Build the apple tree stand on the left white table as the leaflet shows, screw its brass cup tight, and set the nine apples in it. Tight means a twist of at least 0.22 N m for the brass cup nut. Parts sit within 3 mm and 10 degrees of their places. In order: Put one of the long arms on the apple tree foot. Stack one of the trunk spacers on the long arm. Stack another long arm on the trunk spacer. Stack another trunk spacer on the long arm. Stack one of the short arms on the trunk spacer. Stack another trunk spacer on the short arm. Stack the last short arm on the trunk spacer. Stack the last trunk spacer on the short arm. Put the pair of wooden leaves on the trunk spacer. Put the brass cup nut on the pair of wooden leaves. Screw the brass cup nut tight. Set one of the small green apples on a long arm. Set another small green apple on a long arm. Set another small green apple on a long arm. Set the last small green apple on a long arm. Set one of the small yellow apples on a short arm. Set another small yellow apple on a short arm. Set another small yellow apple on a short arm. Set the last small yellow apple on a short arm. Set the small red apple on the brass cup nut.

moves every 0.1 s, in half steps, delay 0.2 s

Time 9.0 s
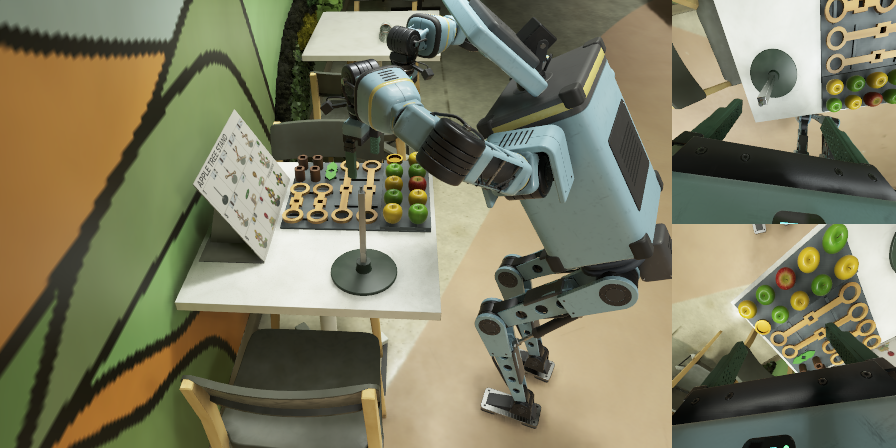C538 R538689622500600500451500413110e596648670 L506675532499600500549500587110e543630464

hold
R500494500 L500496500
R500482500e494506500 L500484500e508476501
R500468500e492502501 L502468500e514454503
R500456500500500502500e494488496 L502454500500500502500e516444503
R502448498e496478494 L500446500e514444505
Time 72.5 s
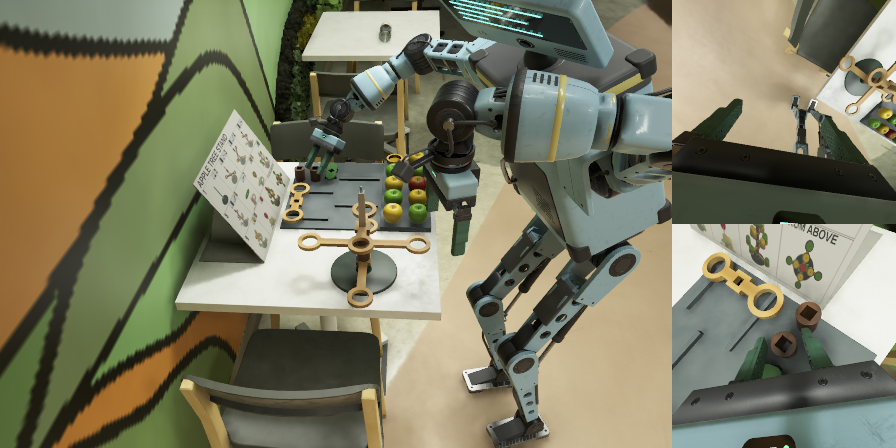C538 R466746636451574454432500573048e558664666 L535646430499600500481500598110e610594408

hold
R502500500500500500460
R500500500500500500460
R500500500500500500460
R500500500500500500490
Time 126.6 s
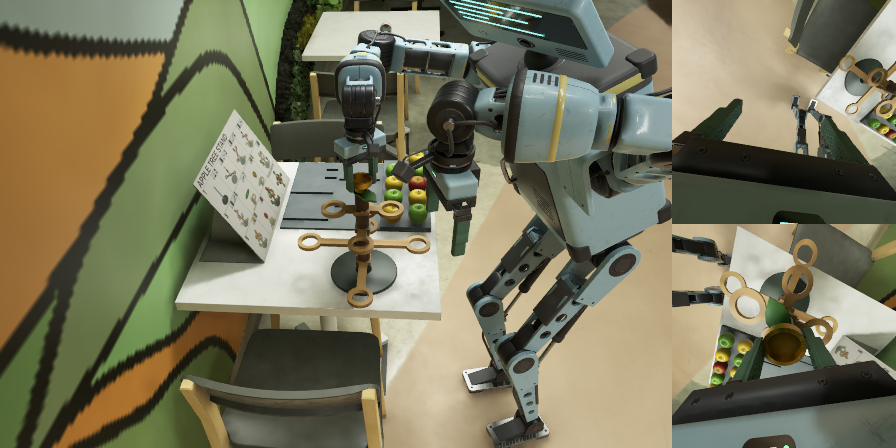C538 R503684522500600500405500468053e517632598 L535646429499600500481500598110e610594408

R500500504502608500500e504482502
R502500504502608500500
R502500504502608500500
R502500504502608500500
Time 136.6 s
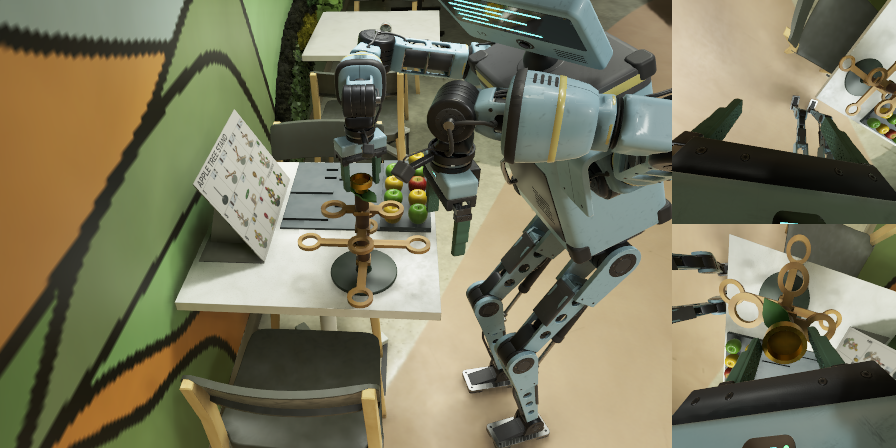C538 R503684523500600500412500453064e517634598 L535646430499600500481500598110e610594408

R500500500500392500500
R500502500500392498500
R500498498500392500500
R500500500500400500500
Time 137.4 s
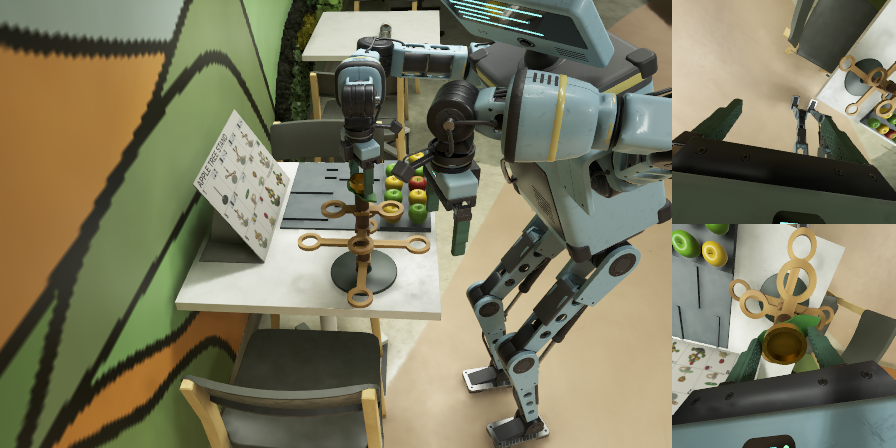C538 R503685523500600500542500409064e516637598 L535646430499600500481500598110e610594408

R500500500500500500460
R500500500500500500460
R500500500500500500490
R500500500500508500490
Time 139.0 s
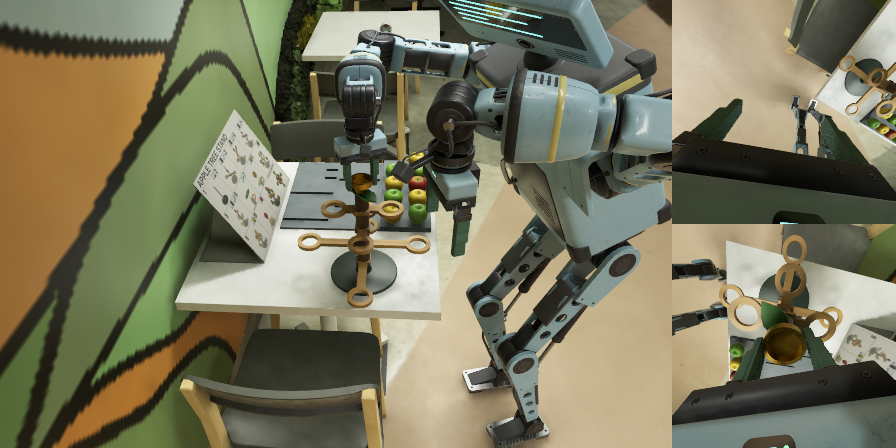C538 R503685522499600499402499478053e517633598 L535646429499600500481500598110e610594408

R502500504502608498500
R502500504502608498500
R502500504500608498500
R502500504500608498500
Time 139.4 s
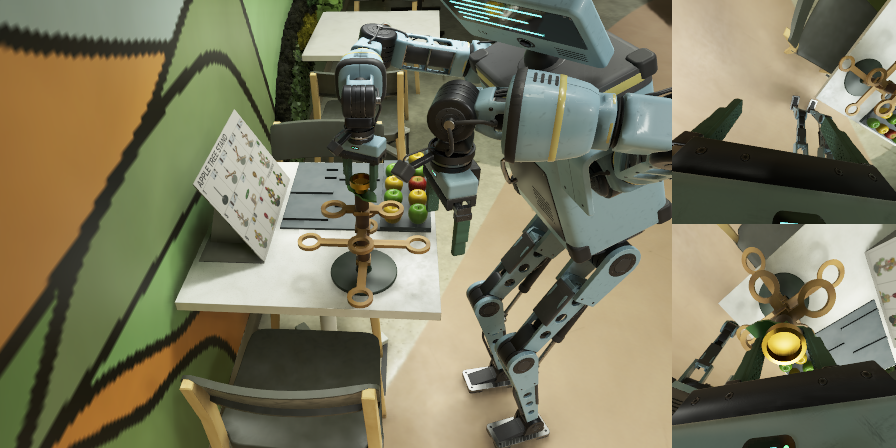C538 R503685522499600500424500566053e517629598 L535646429499600500481500598110e610594408

R502500504500608498500
R504500504500608498500
R504500502500608498500e504478500
R504500502500608500500
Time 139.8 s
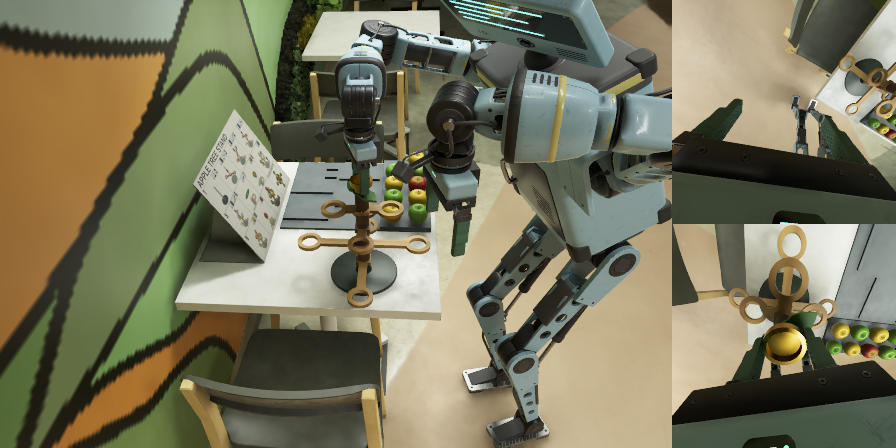C538 R503685522499600500497500600053e518627597 L535646429499600500481500598110e610594408

R504500502500608500500
R502500502500600500500
R502500502500562500500
hold
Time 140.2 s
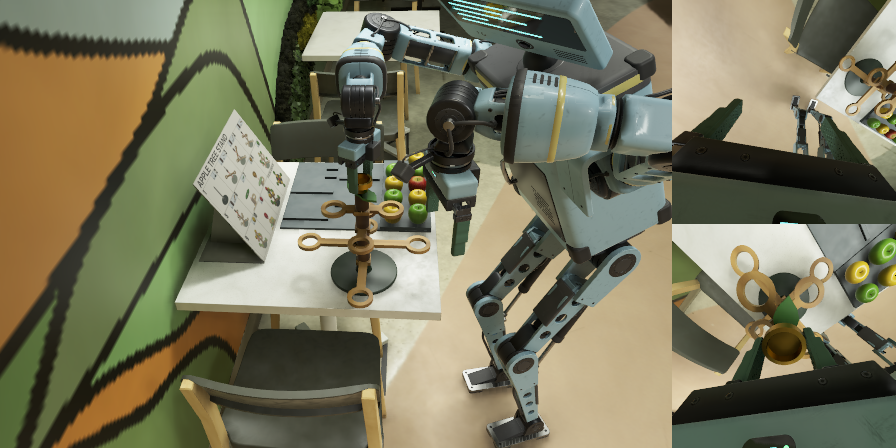C538 R503685523500600500565500576053e519623597 L535646430499600500481500598110e610594408

hold
hold
R502500500500500500511
hold
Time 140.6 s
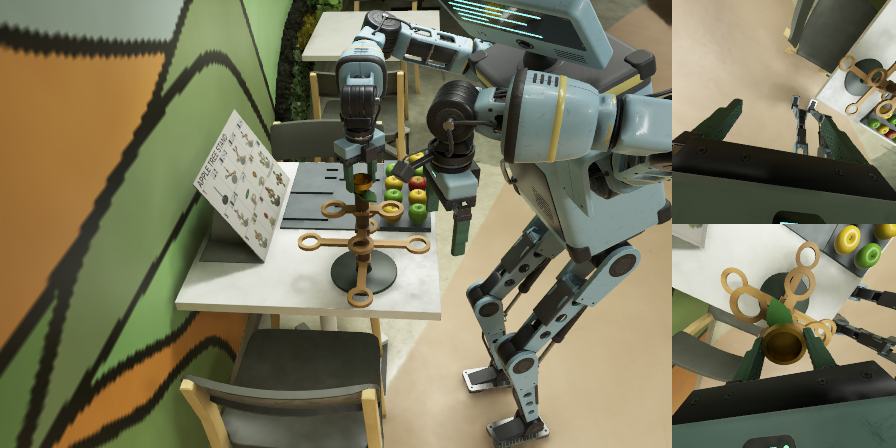C538 R503685523500600500583500556053e519622597 L535646430499600500481500598110e610594408

hold
hold
R500500500500474500500
R500500500500430500500
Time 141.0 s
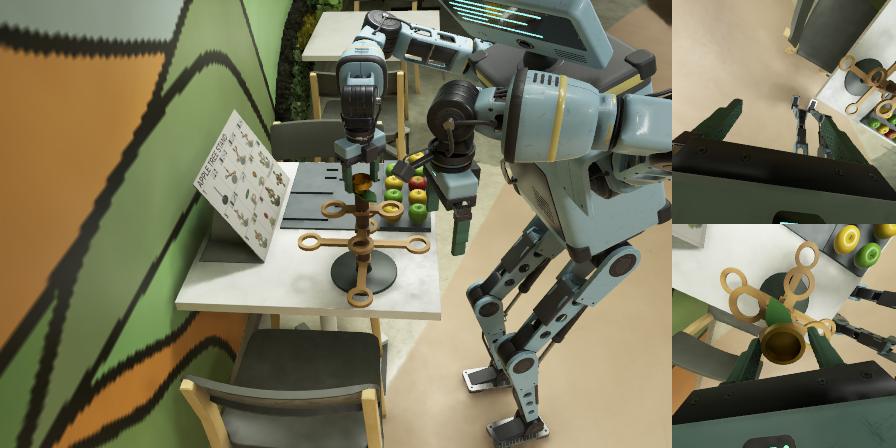C538 R503685523500600500583500556064e519622597 L535646430499600500481500598110e610594408

R500500500500402498500
R500498500500394500500
R500500500500392500500
R500500500500392500500e498508500
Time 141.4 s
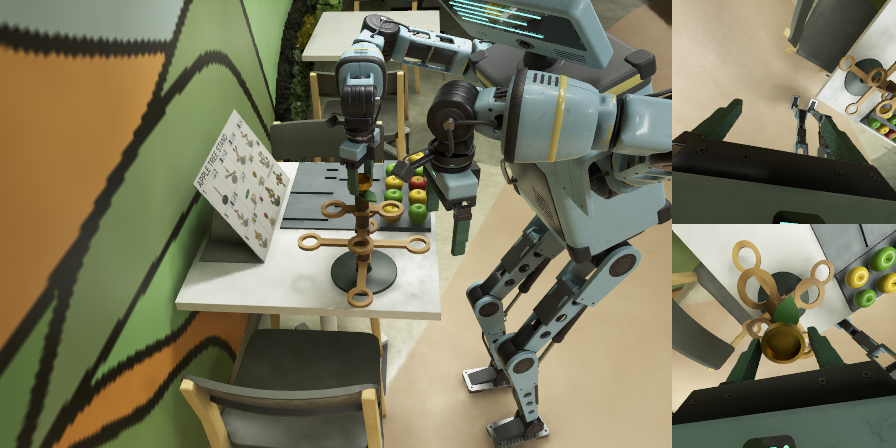C538 R503684523500600500532500595064e518626597 L535646430499600500481500598110e610594408

R500500500500392500500
R500500500498392500500
R500502500500392498500
R500500500500392500500
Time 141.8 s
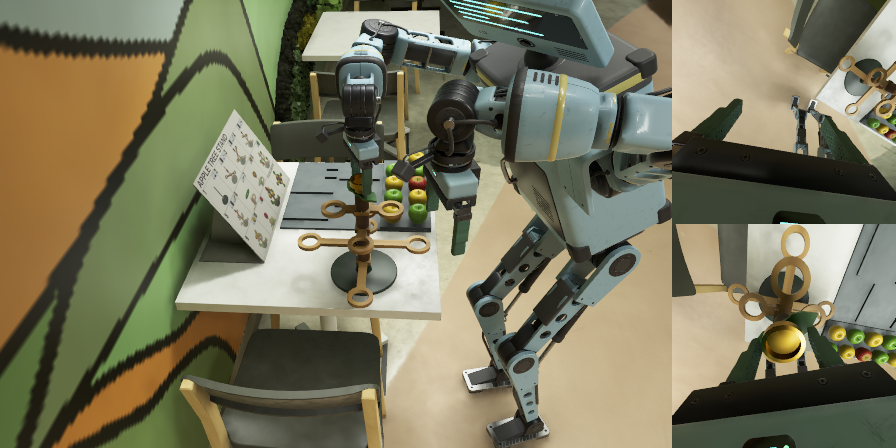C538 R503684523500600500460500592064e518627597 L535646430499600500481500598110e610594408

R500500500500392500500
R500500500500392500500
R500500500500394500500e498508500
R500500500500394500500
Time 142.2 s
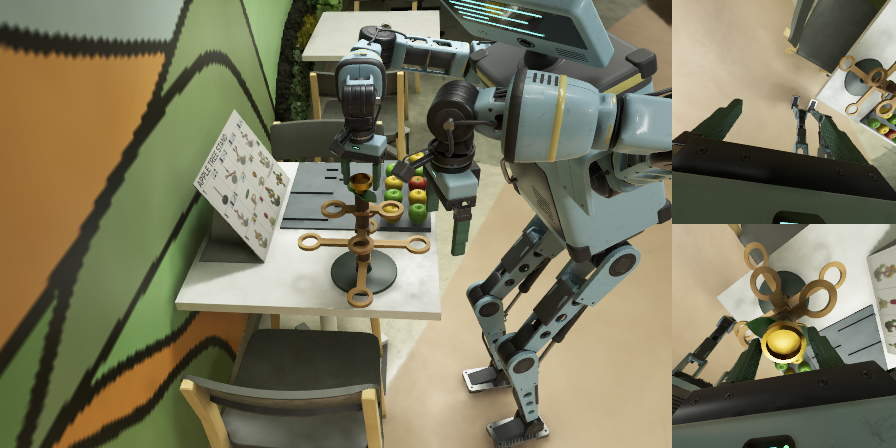C538 R503684523500600500403500523064e517632598 L535646430499600500481500598110e610594408

R500500500500392498500
R500498498500392498500
R500502500500392500500e500504502
R500500500498392500500
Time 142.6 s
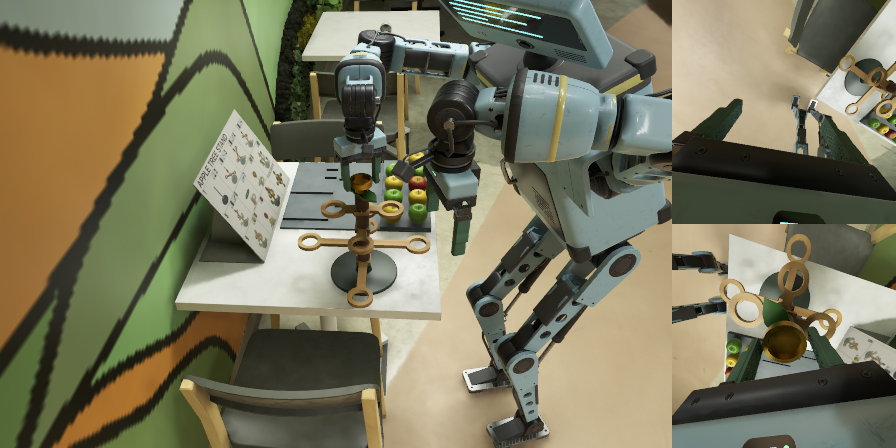C538 R503684523500600500417500444064e516634598 L535646430499600500481500598110e610594408

R500500500500392500500
R500502500500392500500
R500500498500392500500
R500500500500394500500
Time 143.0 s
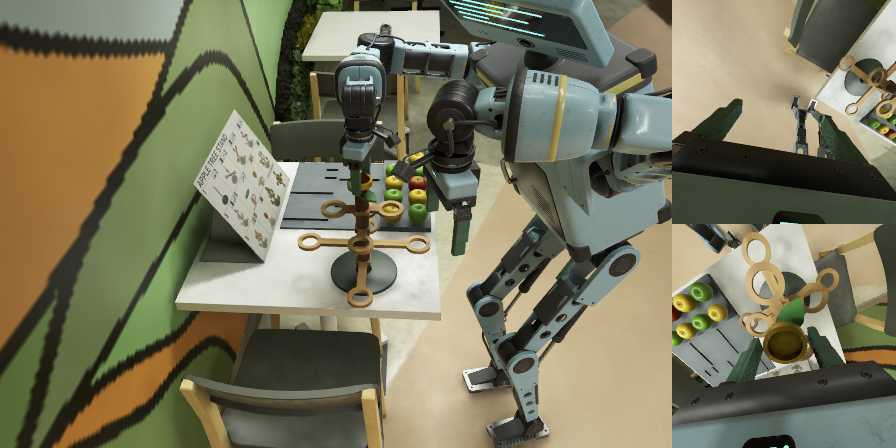C538 R503685523500600500475500403064e516635598 L535646430499600500481500598110e610594408

R500500500500418500500
R500500500500460500500
hold
hold
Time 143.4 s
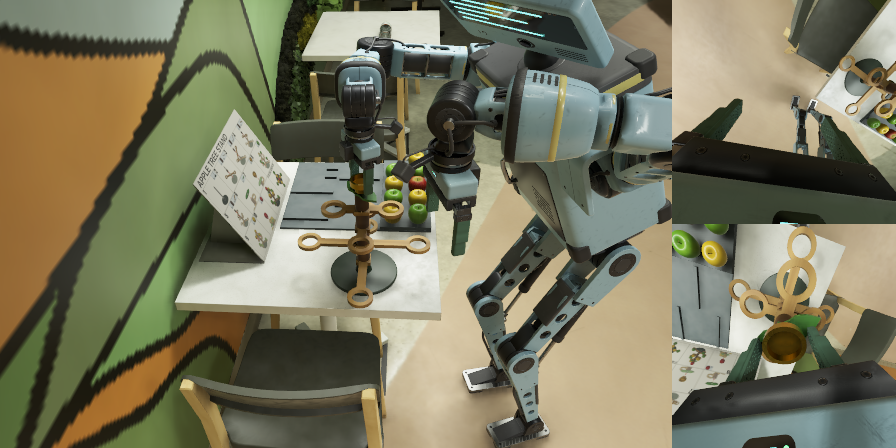C538 R503684523500600500541500409064e516637598 L535646430499600500481500598110e610594408

R500500500500502500460
R500500500500502500460
R500500500500500500460
R500500500500500500490
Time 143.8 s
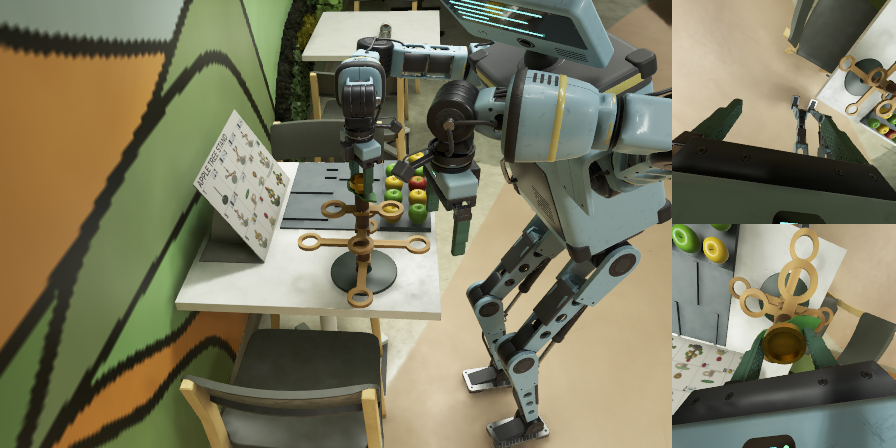C538 R503685523500600500542500409053e516638598 L535646430499600500481500598110e610594408

R500500500500524500490
R500500500500568500490e502486502
R500500500500598500500
R500500502500608500500
